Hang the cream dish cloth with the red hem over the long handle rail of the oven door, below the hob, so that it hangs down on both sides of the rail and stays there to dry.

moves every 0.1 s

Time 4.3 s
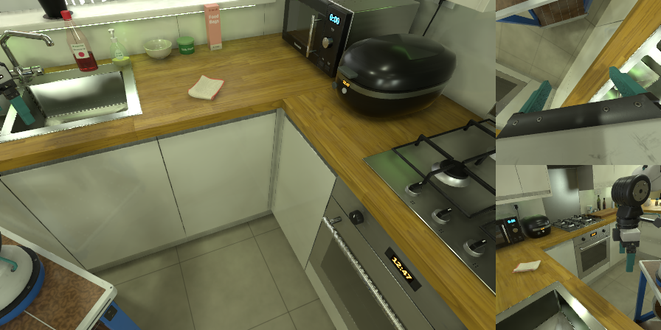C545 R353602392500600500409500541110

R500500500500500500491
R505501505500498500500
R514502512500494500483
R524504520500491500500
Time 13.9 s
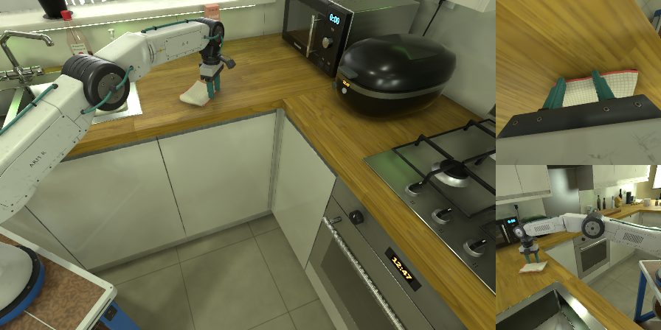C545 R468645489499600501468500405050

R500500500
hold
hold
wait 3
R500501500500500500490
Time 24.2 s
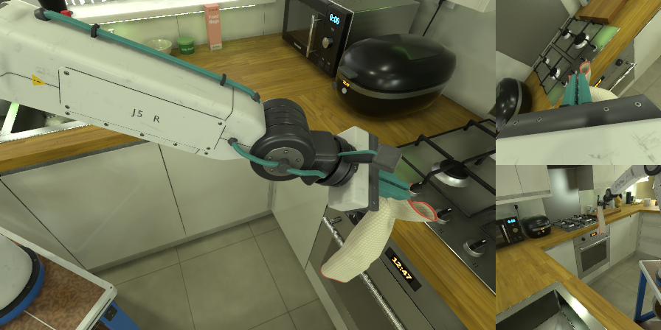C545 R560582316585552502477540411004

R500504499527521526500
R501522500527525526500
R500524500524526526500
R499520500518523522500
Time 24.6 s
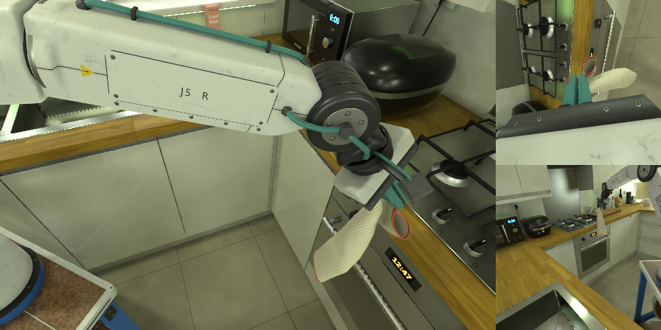C545 R560591315559580501432551447003

R499514500512518517500
R499507500506509509500
hold
hold
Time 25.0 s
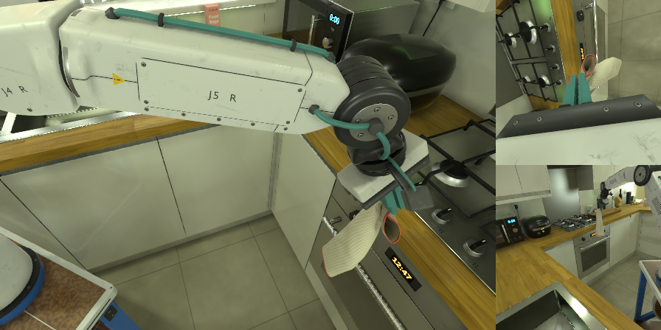C545 R560594315550587501421546460003

hold
hold
hold
hold
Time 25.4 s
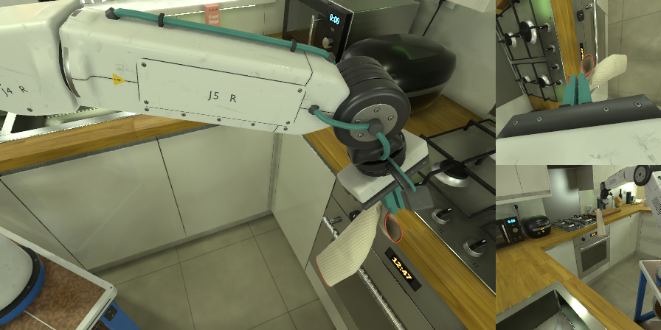C545 R560594315550587501421546460003

hold
hold
hold
hold
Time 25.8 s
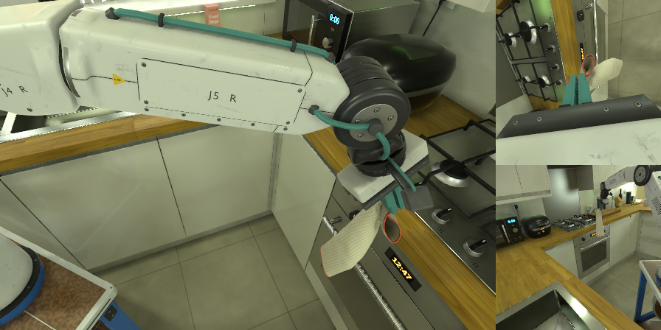C545 R560594315550587501421546460003

hold
hold
hold
hold
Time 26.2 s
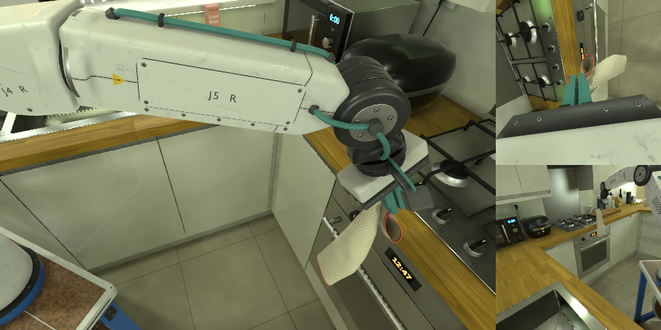C545 R560594315550586501421546460003

hold
hold
hold
hold
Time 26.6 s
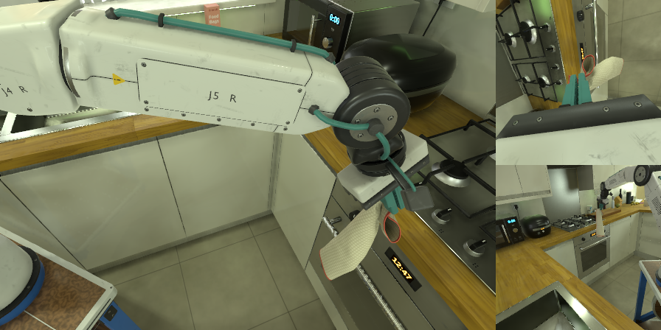C545 R560594315550586501421546460003

hold
hold
hold
hold
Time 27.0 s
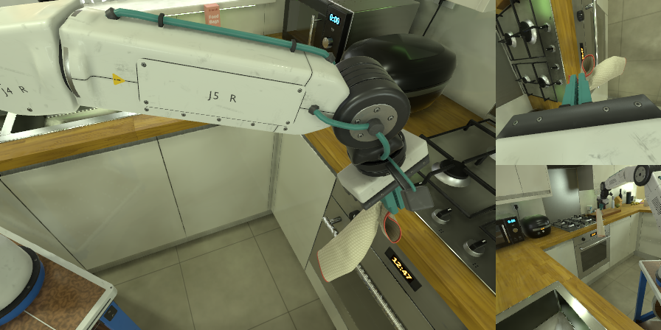C545 R560594315550587501421546460003

hold
hold
hold
hold
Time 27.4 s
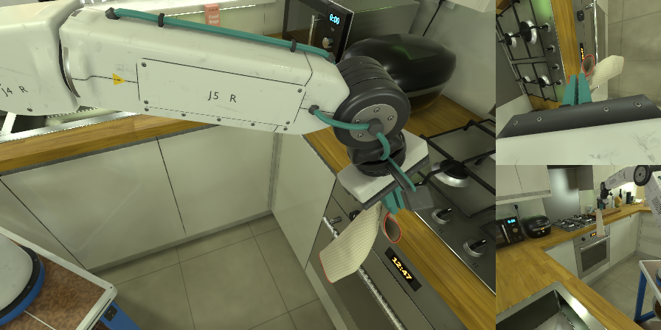C545 R560594315550586501421546460003

R513500505501500498500
R527501510501499494500
R538504515501498492500
R546502519501498489500
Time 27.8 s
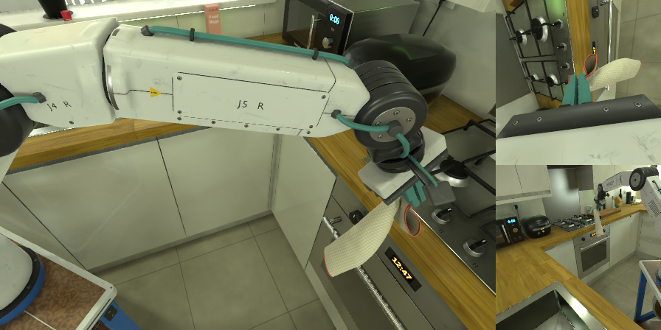C545 R573594320558582503426554459003

R551505521500497487500
R550505521499496486500
R548510519498495484500
R544513517496493482500
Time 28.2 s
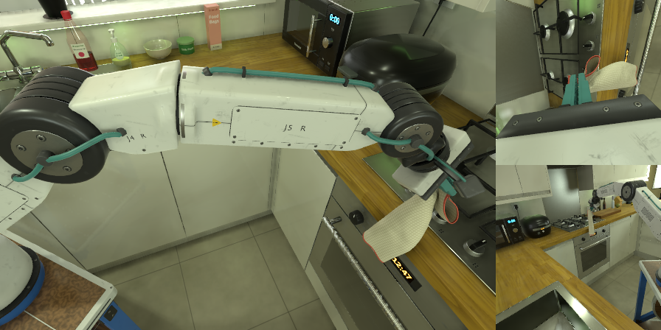C545 R595598329574567506442567453003

R536515514495493482500
R530517512494493483500
R527518511492493483500
R525519510492494483500
